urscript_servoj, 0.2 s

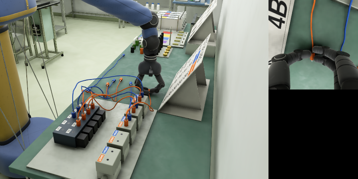R joints 88 15 -124 53 -60 18 -57, 984 -186 7, 1 0 -100, -98 -20 -1, 4, tips 0 -17 158, 15 7 160, -15 12 160. Torso joints 843. Camera 1176 -1233 622, -22 84 -49, 97 26 2
servoj([1.5330, 0.2545, -2.1646, 0.9273, -1.0393, 0.3058, -1.0034])
rq_move(248)
set_thumb([0.000, -0.017, 0.158])
set_index([0.015, 0.007, 0.160])
set_middle([-0.015, 0.012, 0.160])
set_torso([0.843])

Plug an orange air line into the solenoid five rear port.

servoj([1.5457, 0.2607, -2.1609, 0.9410, -1.0479, 0.3061, -1.0011])
rq_move(255)
set_thumb([0.000, -0.014, 0.157])
set_index([0.015, 0.005, 0.159])
set_middle([-0.015, 0.009, 0.159])
